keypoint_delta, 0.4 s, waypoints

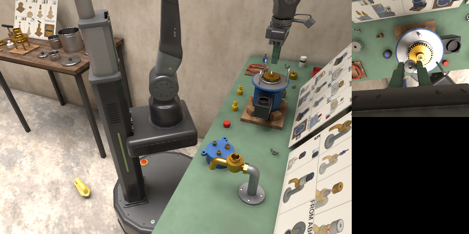R 340 461 916, 0 100 0, -47 0 -88, 24. Base. Camera 1459, -4 61 79, 100 6 0

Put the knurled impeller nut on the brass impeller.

R489513479493501490506501509 B500500500
